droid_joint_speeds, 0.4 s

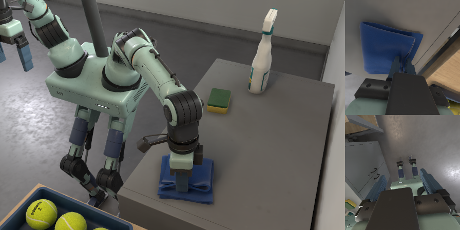R joints -46 19 0 81 -20 89 46, 296 23 1095, 0 0 -100, 0 -100 0, 94. L joints 21 40 -45 40 22 84 58, 369 581 933, 2 2 -100, 94 33 2, 18. Torso joints 280. Camera 872 791 1581, -71 -33 -63, -43 91 0

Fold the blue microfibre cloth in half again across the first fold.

[0.00, 0.00, 0.00, 0.00, 0.00, 0.00, 0.00, 0.00, 0.01, 0.01, 0.00, -0.01, 0.00, 0.01, 0.00, 0.84, 0.000]
